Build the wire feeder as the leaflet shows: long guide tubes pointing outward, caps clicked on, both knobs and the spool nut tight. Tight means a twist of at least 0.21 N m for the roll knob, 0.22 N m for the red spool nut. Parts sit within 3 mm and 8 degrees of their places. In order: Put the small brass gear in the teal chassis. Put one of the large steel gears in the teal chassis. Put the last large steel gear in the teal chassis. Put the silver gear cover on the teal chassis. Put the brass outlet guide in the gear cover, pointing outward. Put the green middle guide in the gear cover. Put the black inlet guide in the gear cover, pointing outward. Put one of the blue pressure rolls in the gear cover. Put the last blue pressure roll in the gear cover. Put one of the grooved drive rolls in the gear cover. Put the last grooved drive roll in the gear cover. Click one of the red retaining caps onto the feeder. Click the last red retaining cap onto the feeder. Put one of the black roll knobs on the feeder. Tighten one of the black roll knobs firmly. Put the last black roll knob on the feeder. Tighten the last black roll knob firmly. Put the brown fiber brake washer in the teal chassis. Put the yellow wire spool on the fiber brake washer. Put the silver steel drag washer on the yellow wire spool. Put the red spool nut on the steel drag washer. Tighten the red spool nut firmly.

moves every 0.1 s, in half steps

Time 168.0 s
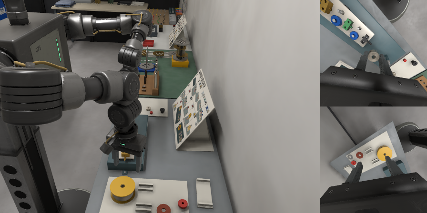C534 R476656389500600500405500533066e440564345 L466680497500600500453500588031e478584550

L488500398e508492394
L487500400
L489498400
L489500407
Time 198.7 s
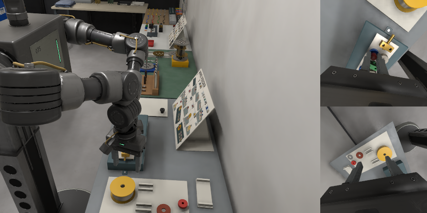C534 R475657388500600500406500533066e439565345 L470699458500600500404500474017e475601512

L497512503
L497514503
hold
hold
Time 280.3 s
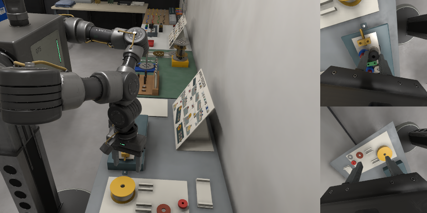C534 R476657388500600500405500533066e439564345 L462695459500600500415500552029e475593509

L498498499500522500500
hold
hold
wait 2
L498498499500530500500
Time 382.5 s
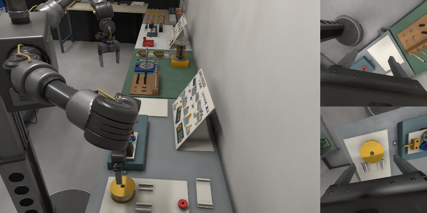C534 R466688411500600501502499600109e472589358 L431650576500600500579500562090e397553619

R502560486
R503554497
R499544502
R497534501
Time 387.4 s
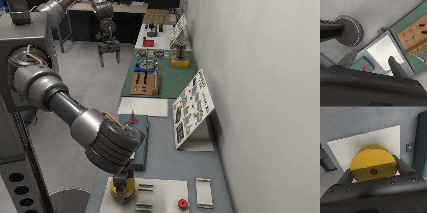C534 R467711410500600500502500600099e471607359 L432650576500600500579500562090e397554619

R499426504
R499414502
R501404503e499440491
R501394504
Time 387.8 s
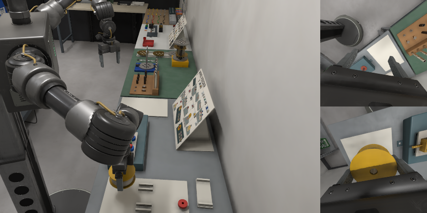C534 R467692410500600500502500600099e470597356 L432650576500600500579500562090e397554619

R498398512
R499412537
R498432566e553446573
R499460590e571446608
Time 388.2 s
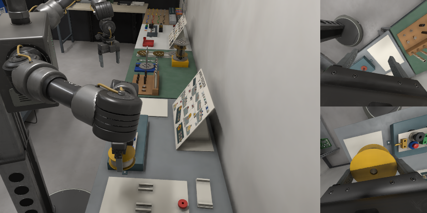C534 R467677417500600500502500600099e475586362 L431650576500600500579500562090e397554619

R499480602
R499492604
R499494604
R498492600
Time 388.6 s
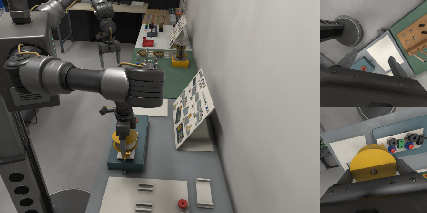C534 R467676441500600500502500600099e489582388 L432651576500600500579500562090e397553619

R498492600e526486617
R498492600
R499492602
R498492602
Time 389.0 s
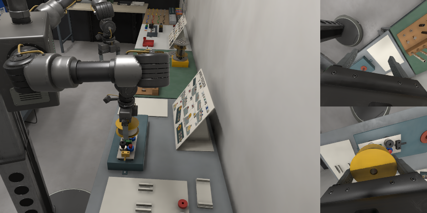C534 R467676460500600500502500600099e493581412 L432650576500600500579500562090e397553619

R499492602
R498492602
R496492599e487496595
R498494600
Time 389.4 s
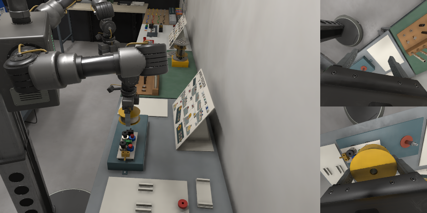C534 R467676484500600500502500600099e492581433 L432650576500600500579500562090e397553619

R500492601
R499492598
R497492596e472498582
R497494583
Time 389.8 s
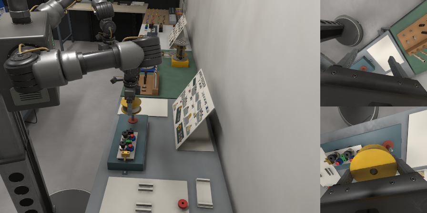C534 R467676505500600500502500600099e488582451 L432651576500600500579500562090e397553619

R498496575
R498502560
R499506550
R499514535
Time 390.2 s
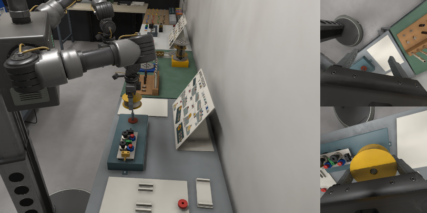C534 R467678517500600500502500600099e482584463 L432651577500600500579500562090e397553619

R500520521
R500522508
R500520500
R499514497
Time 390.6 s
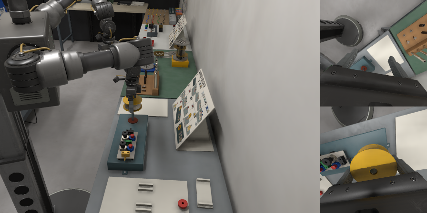C534 R467683520500600500502500600099e481589467 L432651577500600500579500562090e397553619

R499510497e496506505 Le501500498
R498506499
R498504499
hold
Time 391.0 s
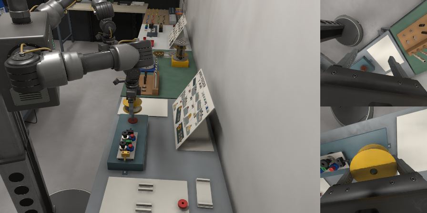C534 R467687520500600500502500600099e480590467 L432651576500600500579500562090e397553619

hold
hold
hold
R498494499
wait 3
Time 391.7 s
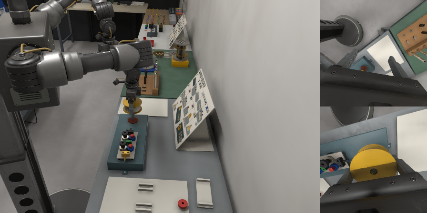C534 R467687520500600500502500600099e480591467 L432651576500600500579500562090e397553619

hold
hold
R497490497
hold
R498492499
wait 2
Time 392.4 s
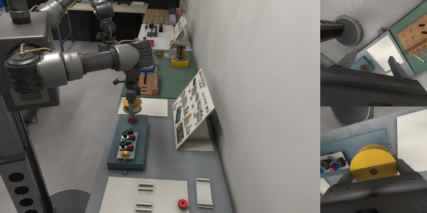C534 R467687520500600500502500600099e480591467 L432651576500600500579500562090e397553619

R500496500
R501500498
R501502498
R501504498
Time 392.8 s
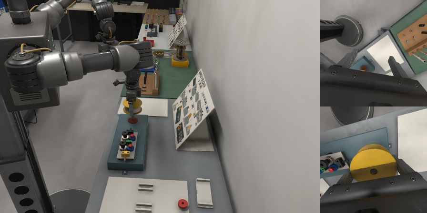C534 R468688520500600500502500600099e480591467 L432651576500600500579500562090e397553619

R500508500
R498512499
R497514501
R498514499
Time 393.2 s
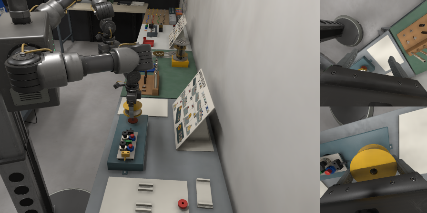C534 R467692520500600500502500600099e480594468 L432651576500600500579500562090e397553619

R500510500
R501508498
R500506500
R500502500
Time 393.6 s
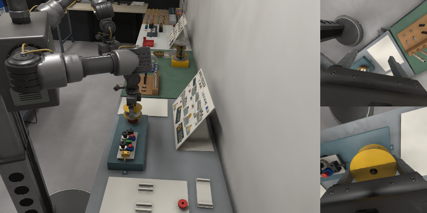C534 R467695520500600500502500600099e480597468 L432651576500600500579500562090e397553619

hold
hold
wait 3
R501498498
R501504498
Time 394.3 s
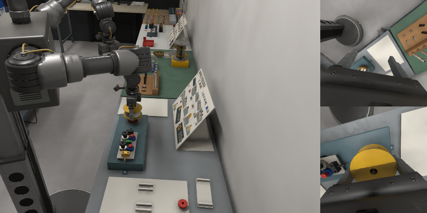C534 R467696520500600500502500600099e480597468 L432650576500600500579500562090e397553619

R501510498
R501512498
R501516498
R501518498
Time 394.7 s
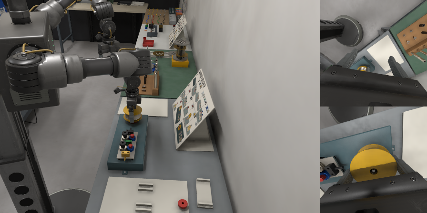C534 R467700520500600500502500600099e479600468 L432651576500600500579500562090e397553619

R501514498
R503508499
R500506500
R500506500e498502508
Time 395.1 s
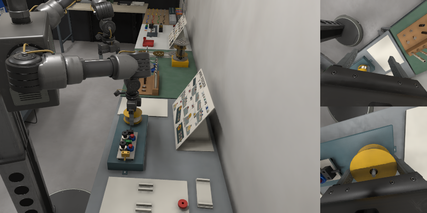C534 R467703520500600500502500600099e479603469 L431650576500600500579500562090e397553619

R500504500
R500498500
R503494499
hold
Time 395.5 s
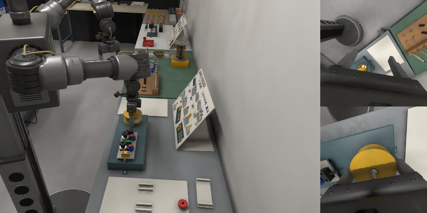C534 R467705520500600500502500600099e478603469 L432650576500600500579500562090e397554619

hold
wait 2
R501500498500500500514
hold
hold
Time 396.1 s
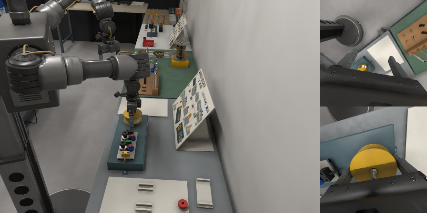C534 R468705520500600500502500600110e478604469 L431650576500600500579500562090e397554619

R500500500
hold
hold
hold
hold
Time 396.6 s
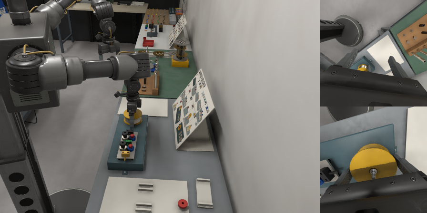C534 R468705520500600500502500600110e478604469 L431651576500600500579500562090e397554619

R499492497
R501482498
R500474500
R500466500
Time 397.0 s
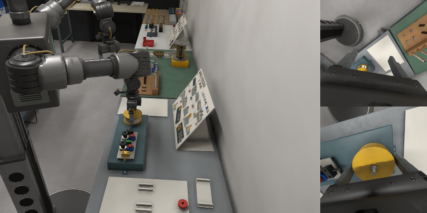C534 R468701520500600500502500600110e479601468 L432651576500600500579500562090e397554619

R500452500
R500440500
R500424500
R502412492498498499496e507430490
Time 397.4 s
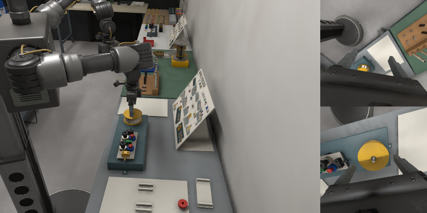C534 R468687520500600500502500600110e481593467 L432651576500600500579500562090e397554619

R512420468500490500500
R522440442500482500494
R531468420499478502500
R537486409499474502495
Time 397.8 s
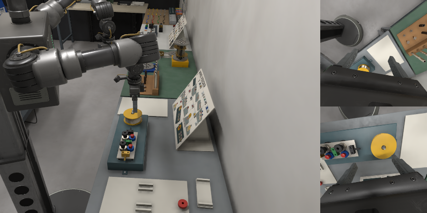C534 R473676507501600500488500599095e486581456 L431651576500600500579500562090e397553619

R539498403499472502500
R538500405498472499495
R538500405498472499500e519484412
R538500405500472500495
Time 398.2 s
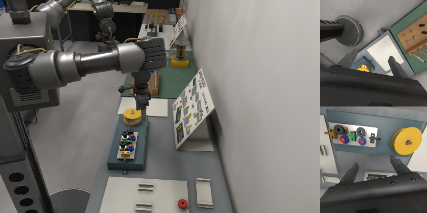C534 R481676486501600500467500595085e491578436 L431651576500600500579500562090e397553619

R535500406500472500500
R536500404500472500494
R538500405499472502500e501488410
R537498407498472499495
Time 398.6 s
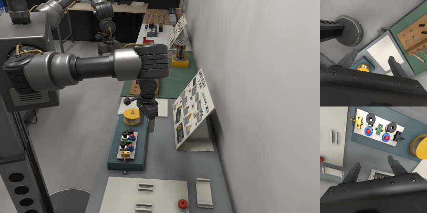C534 R489676466500600500448500586074e493576415 L432650576500600500579500562090e397553619

R535498408498472499500
R535500408500472500496
R537502407500472500500
R538506405500472500497
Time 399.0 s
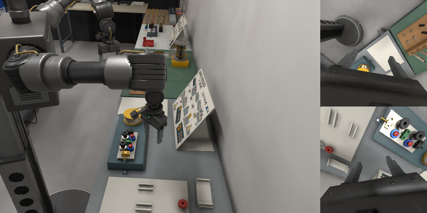C534 R497676446500600500432500573067e490575396 L431650576500600500579500562090e397553619

R540512406500470500500
R541518410500470500497e477520426
R540522412498470499500
R540524412498470499500e475526438
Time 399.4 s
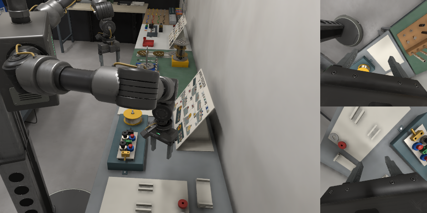C534 R505680426500600500417500556064e485579380 L431650576500600500579500562090e397553619

R540526412498470499500
R540524412500470500495
R543524411501470498500e476522455
R543524411501470498497e477532459
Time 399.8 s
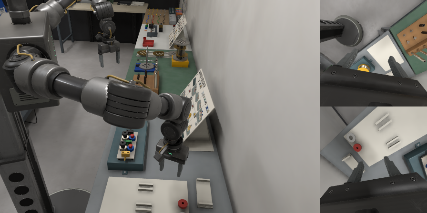C534 R514685407500600500407500536056e480584369 L431650576500600500579500562090e397553619

R542524413498470499500
R542526413498470499500
R540532418500470500500e492526487 Le501500498
R533542429500474500500
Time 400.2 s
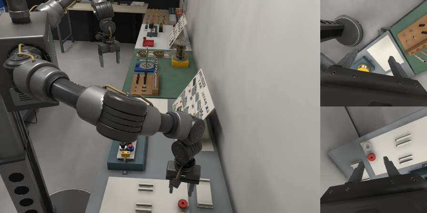C534 R523692389499600500401499515056e477589365 L431651576500600500579500562090e397553619

R522554450501482498500
R513562473499490497503
R505562489
R502552501500500500497
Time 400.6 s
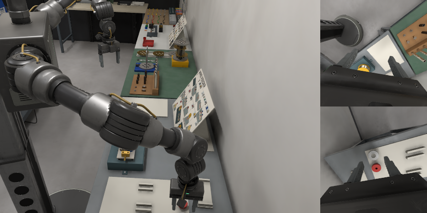C534 R525705383500600500400500509059e478597367 L432650576500600500579500562090e397553619

R501542503
R500534500
R500526500
R500522500
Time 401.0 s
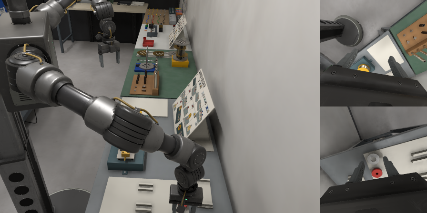C534 R525711384500600500400500509054e480602370 L431650576500600500579500562090e397553619

R500518500
R500514500
hold
hold
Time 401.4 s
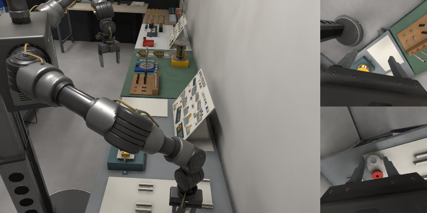C534 R525714384500600500400500509054e480604371 L431650576500600500579500562090e397553619

hold
R498500499
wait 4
R500504500
R501506503
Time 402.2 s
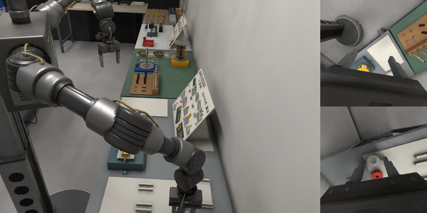C534 R525715384500600500400500509054e480604371 L431650576500600500579500562090e397553619

R501508503
R501508503501500498496
R500508500
R498506499
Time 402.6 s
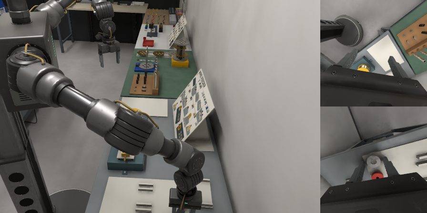C534 R526716384501600500400501509050e480605371 L432650576500600500579500562090e397553619

R498504499500500500507
hold
hold
R500500500500500500496
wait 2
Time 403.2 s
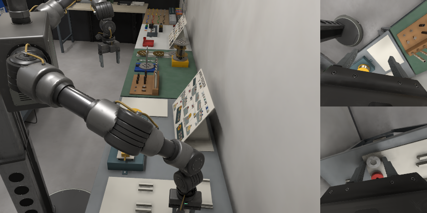C534 R525717384501600500400501509046e480606371 L432650576500600500579500562090e397553619

R500498500500500500496
hold
R500500500500500500496
hold
